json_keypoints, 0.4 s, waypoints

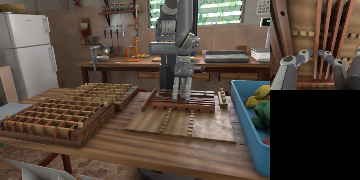R 411 270 68, 0 0 -100, 96 26 0, 14, tips 0 -20 176, 30 125 157, 0 18 178, -30 125 157. Base. Camera 1355 626 418, -78 -55 -30, -56 82 -6
{"arm": {"points": [410.6, 269.7, 188.0, 394.6, 265.2, 67.9, 427.7, 274.2, 68.0], "thumb": [0.0, -19.6, 175.6], "index": [30.3, 124.6, 157.1], "middle": [0.0, 18.0, 177.7], "ring": [-30.3, 125.0, 156.7]}, "base": [0.0, 0.0, 0.000]}

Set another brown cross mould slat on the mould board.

{"arm": {"points": [408.4, 269.5, 173.1, 392.3, 265.4, 53.1, 425.5, 274.2, 53.2], "thumb": [0.0, -20.0, 175.8], "index": [30.3, 125.1, 156.7], "middle": [0.0, 17.7, 177.7], "ring": [-30.3, 125.2, 156.6]}, "base": [0.2, 0.0, 0.000]}
